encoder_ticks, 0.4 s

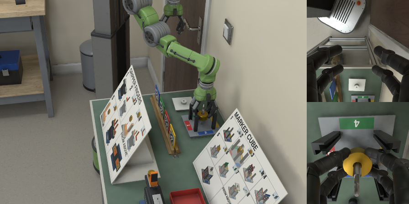R joints 29 9 27 56 142 114 83, 486 -425 868, 0 0 -100, 87 50 0, 21, tips 19 -18 146, 18 18 146, -18 23 146, -18 -23 146. L joints -58 -55 87 83 64 -153 -30, 227 -37 1041, 0 0 -100, 88 47 0, 49, tips 18 33 146, 18 -33 146, -18 -33 146, -18 33 146. Torso joints 832. Base. Camera 698 -1882 2025, -23 76 -60, 95 30 2
2380,2156,2360,2690,3665,3349,2996,21,19,-18,146,18,18,146,-18,23,146,-18,-23,146,1388,1423,3038,2987,2776,312,1708,49,18,33,146,18,-33,146,-18,-33,146,-18,33,146,832,0,0,2048

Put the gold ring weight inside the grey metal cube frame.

2380,2173,2321,2672,3696,3291,3026,6,17,1,137,26,-12,131,-11,-12,128,-11,14,126,1388,1422,3038,2988,2776,312,1708,49,18,33,146,18,-33,146,-18,-33,146,-18,33,146,832,0,0,2048
